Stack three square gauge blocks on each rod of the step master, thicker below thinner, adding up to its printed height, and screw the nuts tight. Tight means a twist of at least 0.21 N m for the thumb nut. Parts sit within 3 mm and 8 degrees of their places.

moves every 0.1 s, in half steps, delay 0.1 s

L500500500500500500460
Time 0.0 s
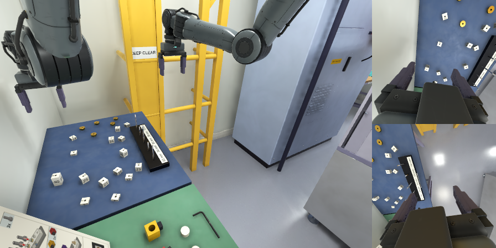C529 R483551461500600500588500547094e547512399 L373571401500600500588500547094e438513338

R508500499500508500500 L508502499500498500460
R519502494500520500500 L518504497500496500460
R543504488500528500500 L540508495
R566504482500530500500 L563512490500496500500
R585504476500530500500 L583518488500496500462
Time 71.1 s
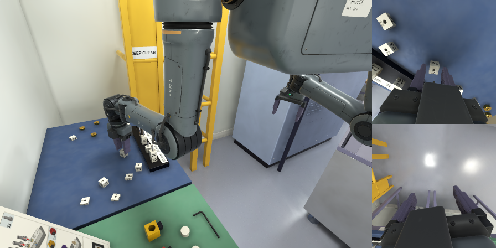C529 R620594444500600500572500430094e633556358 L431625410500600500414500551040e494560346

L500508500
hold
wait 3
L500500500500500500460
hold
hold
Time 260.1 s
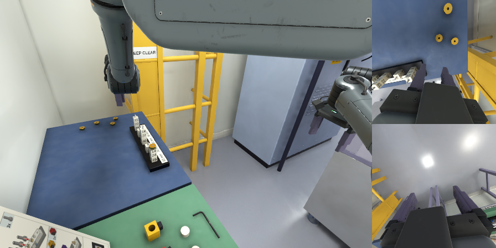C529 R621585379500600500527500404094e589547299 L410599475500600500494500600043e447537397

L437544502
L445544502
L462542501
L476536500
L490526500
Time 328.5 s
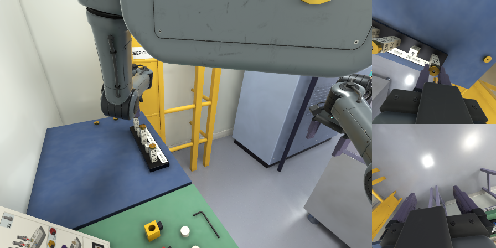C529 R620590380500600500527500404094e589552299 L435605457499600500433499574026e449552377

L515508495
L519508492
L517508493
L511510494
L509512494
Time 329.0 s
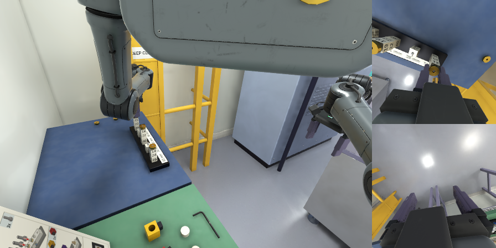C529 R620590380500600500527500404094e589552299 L435605457499600501433499574026e449552376

L507512495498500498500
L505514495
L505514495498500500500
L503512493
hold
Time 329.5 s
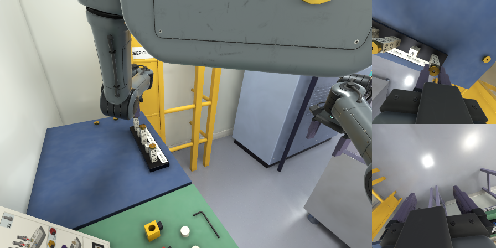C529 R621590380500600500527500404094e589552299 L435605457498600500433499574026e449551377

hold
L503510493
L503508493
L503506493498500500500
hold
L497506496
L499504496
L501500494
L503502495
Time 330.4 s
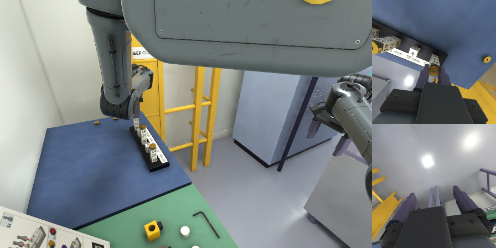C529 R621589380500600500527500404094e589552299 L435605457498600500433499574026e448551377

L503504495
L503508495
L503510495
L505510495
L507510493
L509510492
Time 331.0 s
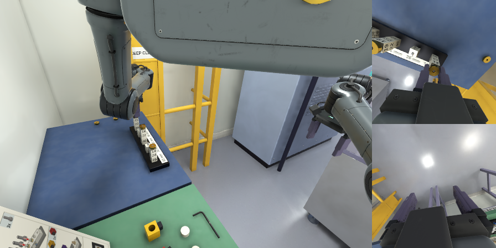C529 R620589380500600500527500404094e589552299 L435605457498600500433499574026e449551377

L513508492
L512508490
L516508487
L514510489
L512512490498502498500
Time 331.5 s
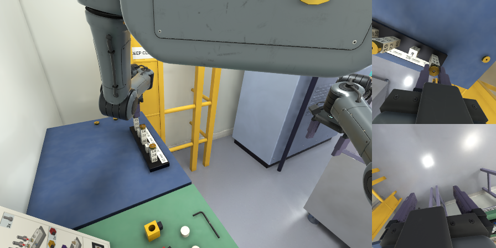C529 R620589380500600500527500404094e589552299 L435605457497600500433498574026e448552376

L509512492
L507512495
L503512495
L501510496
L499508496
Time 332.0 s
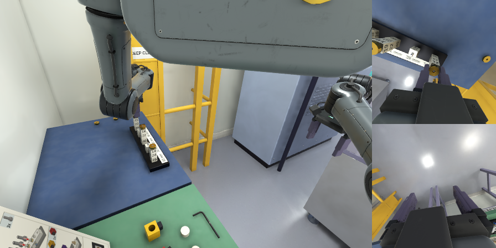C529 R621589380500600500527500404094e589552299 L435605457498600500433499575026e448551377

hold
L499506496
hold
L499506494
hold
L499506492
L498506490
L498508488
L495508487
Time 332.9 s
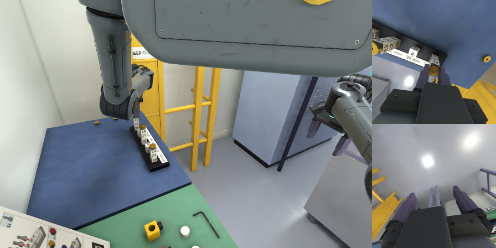C529 R621589380500600500527500404094e589552299 L435605457498600500434499575026e448551376

L495508485
L493510483
L493510485
L496510489
L497512493
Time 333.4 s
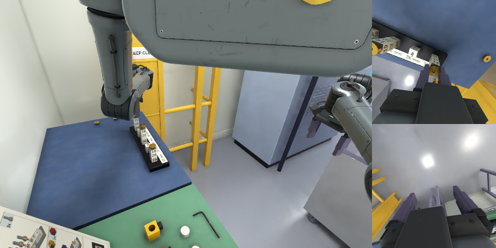C529 R621589380500600500527500404094e589552299 L435605457499600501434499575026e449552376

L497512494498502500500
L497510494
hold
L499510494500500500500
L499512496
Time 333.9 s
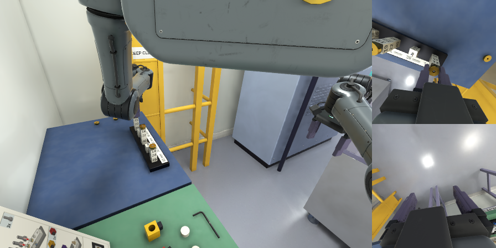C529 R621589380500600500527500404094e589552299 L435605457499600500434499575026e449552376

hold
L499510496
L499508496
L499506496
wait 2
L499504496
L497502496
L497498496
L495500497
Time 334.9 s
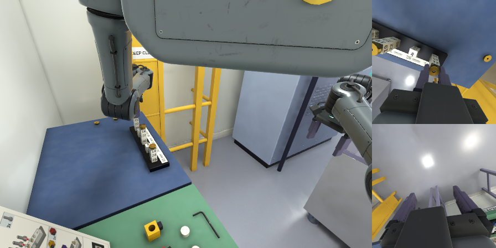C529 R621589380500600500527500404094e589552299 L435605457499600501434499575026e449552376

L493502497
L493506497
L493510497
L491508496
L489508498
L486506499
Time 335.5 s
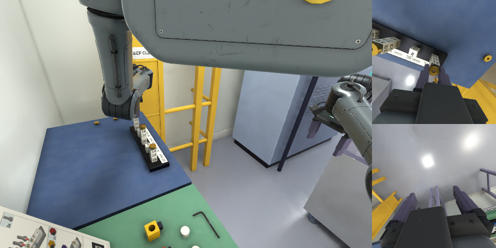C529 R621589380500600500527500404094e589552299 L435605457499600500434499575026e449551377

L484506501
L486504501
L488504500
L492502500
L495502497
